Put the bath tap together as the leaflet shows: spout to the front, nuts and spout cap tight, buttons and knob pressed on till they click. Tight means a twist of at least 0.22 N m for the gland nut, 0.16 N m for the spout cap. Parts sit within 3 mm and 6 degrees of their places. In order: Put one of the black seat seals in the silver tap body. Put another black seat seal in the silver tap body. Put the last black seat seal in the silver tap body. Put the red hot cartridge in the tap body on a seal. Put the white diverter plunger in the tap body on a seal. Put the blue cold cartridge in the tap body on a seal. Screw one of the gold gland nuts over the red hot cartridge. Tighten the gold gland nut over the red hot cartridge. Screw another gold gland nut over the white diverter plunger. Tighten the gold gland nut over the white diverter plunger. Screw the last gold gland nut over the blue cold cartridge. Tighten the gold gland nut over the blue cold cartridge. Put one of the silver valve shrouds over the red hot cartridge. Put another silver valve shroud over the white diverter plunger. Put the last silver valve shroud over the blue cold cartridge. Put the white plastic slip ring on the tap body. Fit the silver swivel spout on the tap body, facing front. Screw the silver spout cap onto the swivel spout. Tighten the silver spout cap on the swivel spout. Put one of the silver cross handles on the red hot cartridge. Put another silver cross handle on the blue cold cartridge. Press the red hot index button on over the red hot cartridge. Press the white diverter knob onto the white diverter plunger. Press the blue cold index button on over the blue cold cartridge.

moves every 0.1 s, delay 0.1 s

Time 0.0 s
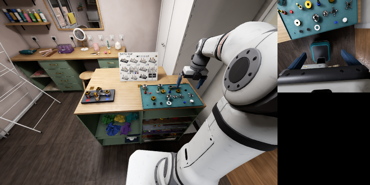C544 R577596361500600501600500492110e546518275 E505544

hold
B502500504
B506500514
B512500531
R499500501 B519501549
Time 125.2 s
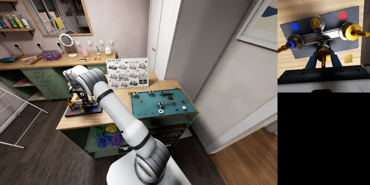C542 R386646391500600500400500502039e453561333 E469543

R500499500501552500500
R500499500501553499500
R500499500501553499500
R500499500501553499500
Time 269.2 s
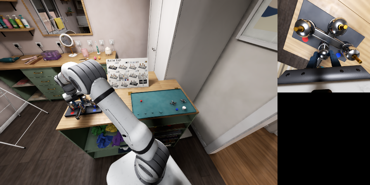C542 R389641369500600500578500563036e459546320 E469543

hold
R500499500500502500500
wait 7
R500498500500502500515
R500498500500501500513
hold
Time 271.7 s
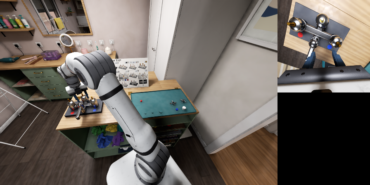C542 R403628371500600500579500561052e471536316 E469543

R554507506500498499500
R554507506500497499500
R554507506500497500500
R554507506500498500500
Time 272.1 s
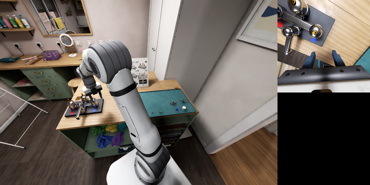C542 R430631374500600500577500564052e487528313 E469543

R554507506500498499500
R553508506500498499500
R553508507500498500500
R554507507500497500500
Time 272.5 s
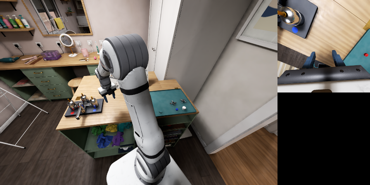C542 R453635377500600500575500566052e497525311 E469543

R554507506500497499500
R554507506500498499500
R553507506500498499500
R553507507500498500500
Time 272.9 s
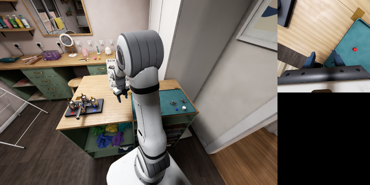C542 R474638379499600500572500569052e503523310 E469543

R554508507500498500500
R554508507500498499500
R553507506500497499500
R553507506500497499500
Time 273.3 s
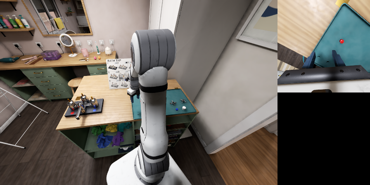C542 R497641382499600500570501571052e510523311 E469543

R554508507500498499500
R554508508500498499500
R554507508500498499500
R554507507500497500500
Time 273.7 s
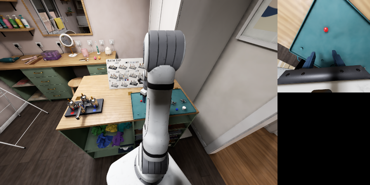C542 R521644385500600500567500574052e518524315 E469543

R554508507
R554508507500498499500
R554507508500497499500
R554508508
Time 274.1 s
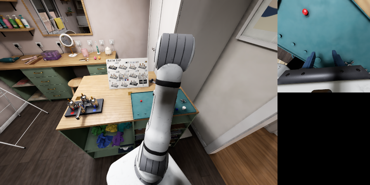C542 R544648387499600500565501576052e527527320 E469543

R553508508500498499500
R549507507501498499500
R544507506501498499500
R536507505500498500500
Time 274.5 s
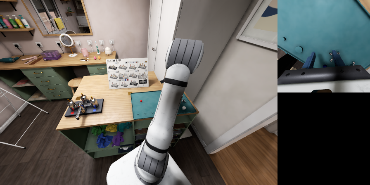C542 R567651390500600500562500578052e538532326 E469543

R527508504
R515508503
R505508501
hold
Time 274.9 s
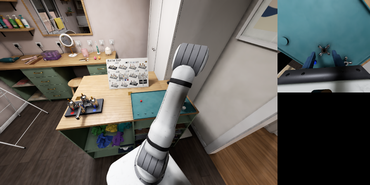C542 R579655392499600500561501580052e545536330 E469543

hold
R500500500
hold
hold
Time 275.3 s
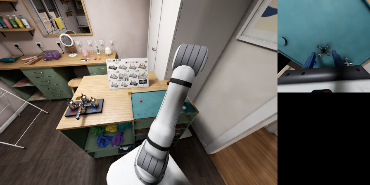C542 R579656392500600500561500580052e545536330 E469543

hold
R500508500
R500516500
R500517500
R500513500
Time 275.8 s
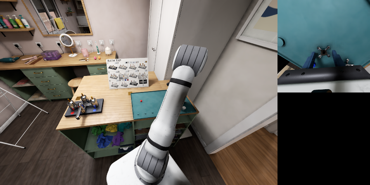C542 R579660391500600500561500580052e546539333 E469543

R500506500
R500502500
hold
R500500500500500500469
hold
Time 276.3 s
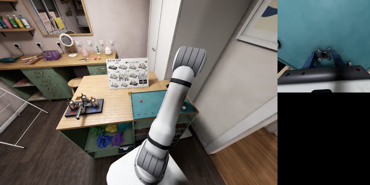C542 R579663392500600500561500580052e547539334 E469543

hold
hold
hold
hold
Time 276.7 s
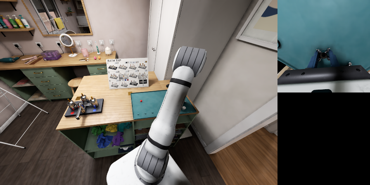C542 R579663392500600500561500580031e547539334 E469543

hold
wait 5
R491493499
R479485499
R464483497
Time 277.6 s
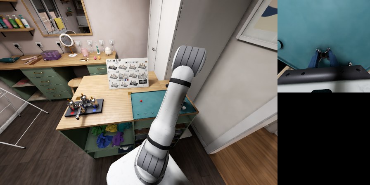C542 R575660391500600500561500580030e544537332 E469543

R453486495
R447488495
R446488496500499500500
R447488496
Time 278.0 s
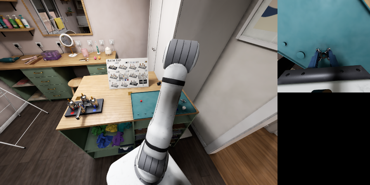C542 R553654390500600500560500580030e532531326 E469543

R448488496
R447488495
R447488496
R447489496
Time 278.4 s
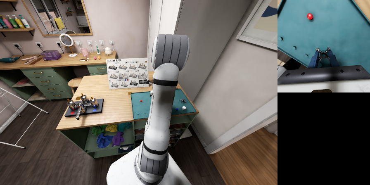C542 R530649388500600500560500580030e521527321 E469543

R447488496
R447488495
R447488496500500500500
R447489496
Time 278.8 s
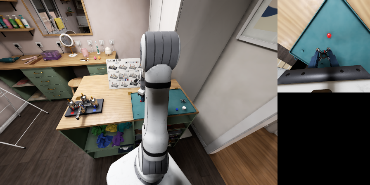C542 R510645386500600500560499580030e515525317 E469543

R447488496
R447488497
R447488497
R447489497
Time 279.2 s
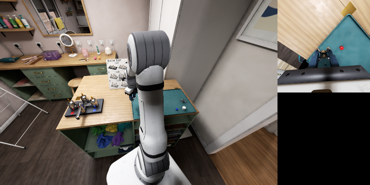C542 R484639384501600500560499580030e505524314 E469543

R447488496
R447488496
R447488497
R446488497
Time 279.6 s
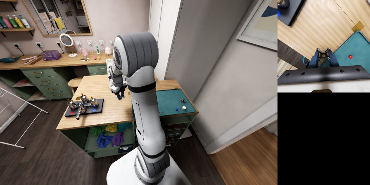C542 R461634383500600500560500580030e498525314 E469543

R446489497
R447489496
R447489496
R447488496500499500500
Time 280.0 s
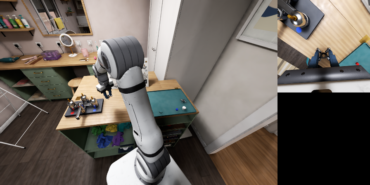C542 R437629381500600500560500580030e488529315 E469543

R447488497
R447488496
R447489496
R447489496
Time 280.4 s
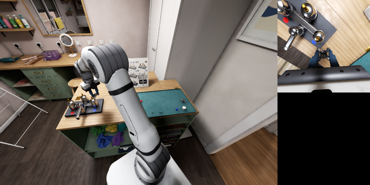C542 R417625379501600500559500581030e479533317 E469543

R447489496
R447488496
R447488496
R447489496
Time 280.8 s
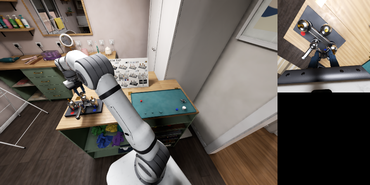C542 R391619377501600500559500581030e462544321 E469543

R448491496
R452498497
R459507498
R474516498
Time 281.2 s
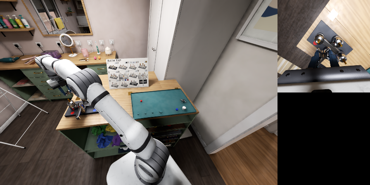C542 R370618376501600500559500581030e447561325 E469543

R487521499
R496517500
R499511500
R501505499
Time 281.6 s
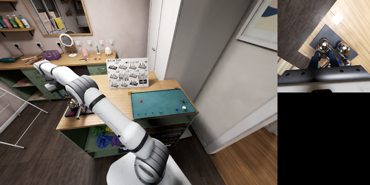C542 R367625376500600500559500581030e445565325 E469543

hold
R500499500
hold
hold
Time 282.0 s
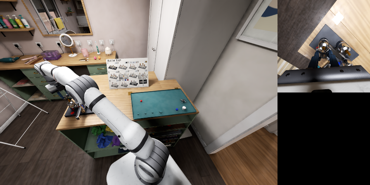C542 R367626376500600500559500581030e445565325 E469543

R501506500
R501513500
R500514500
R500509500
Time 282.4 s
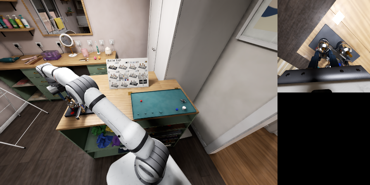C542 R367630376500600500559500581030e445565325 E469543

R501504499
R500503500
hold
hold
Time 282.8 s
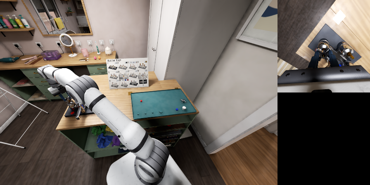C542 R367632376500600500559500581030e445565325 E469543

R500505500
R500510500
R500511500
R500508500
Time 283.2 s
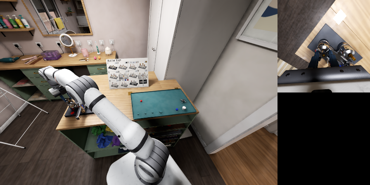C542 R367635376500600500559500581030e444566326 E469543

R500504500
hold
R500500500
hold
R500500500500500500521
hold
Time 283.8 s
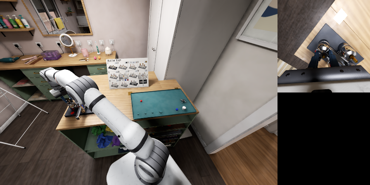C542 R367636376500600500559500581030e444566326 E469543

hold
hold
hold
hold
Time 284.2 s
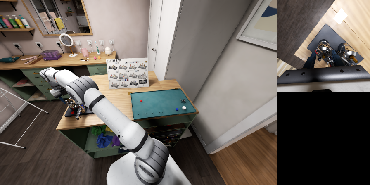C542 R367636376500600500559500581051e444566326 E469543

hold
hold
R502485500
R508472501
R525472502501503500504
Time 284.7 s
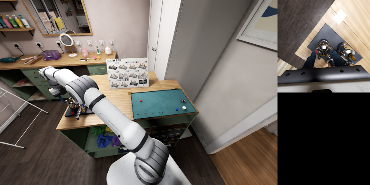C542 R368630376500600500559500581051e446563325 E469543

R541482504500505500500
R551493505500505500500
R554501505500505500500
R554505504500506500497
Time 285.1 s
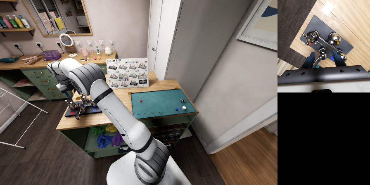C542 R385627378500600500564500577055e456551323 E469543

R554505505500506500500
R555505505500506499500
R555505505500506499500
R554505505500506499500
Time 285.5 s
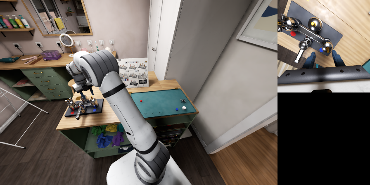C542 R412629380500600500572500569052e474536320 E469543

R554505504500506500500
R554505504499506500500
R554505505499506499500
R553506506500506499500
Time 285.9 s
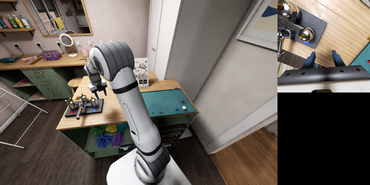C542 R433631382499600500577501564052e484531318 E469543

R553506505500506499500
R554505504500506500500
R554505505500506500500
R554505505500506499500
